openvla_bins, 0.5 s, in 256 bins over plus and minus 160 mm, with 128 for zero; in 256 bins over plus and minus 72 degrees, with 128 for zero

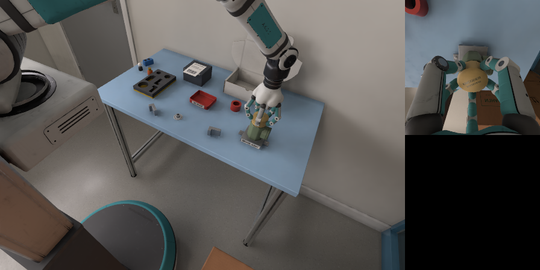R 224 -68 813, -5 67 74, 15 74 -66, 54, tips 0 -35 146, 34 -10 146, 20 29 147, -20 27 146, -33 -11 147. Base. Camera 667, 5 -67 -74

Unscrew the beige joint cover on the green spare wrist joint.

127 127 128 133 62 56 62 128 128 128 128 128 128 128 128 128 128 128 128 128 128 128 128 128 128
